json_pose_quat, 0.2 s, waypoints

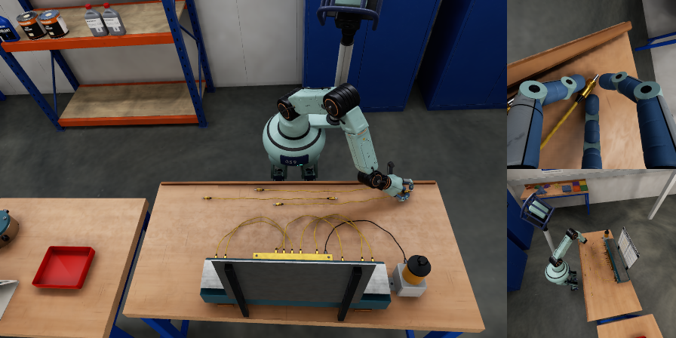R 308 488 19, -18 76 -63, 77 51 39, 20, tips 0 -17 145, 16 9 146, -16 10 146. Base. Camera 1204 -18 1310, -62 -11 -78, -6 99 -10
{"arm": {"position": [0.308, 0.488, 0.019], "rotation": [0.258, -0.356, -0.829, -0.345], "gripper": 0.020, "thumb": [0.000, -0.017, 0.145], "index": [0.016, 0.009, 0.146], "middle": [-0.016, 0.010, 0.146]}, "base": [0.000, 0.000, 0.000]}

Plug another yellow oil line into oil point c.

{"arm": {"position": [0.309, 0.488, 0.015], "rotation": [0.257, -0.357, -0.830, -0.344], "gripper": 0.018, "thumb": [0.000, -0.017, 0.146], "index": [0.013, 0.007, 0.145], "middle": [-0.014, 0.008, 0.145]}}
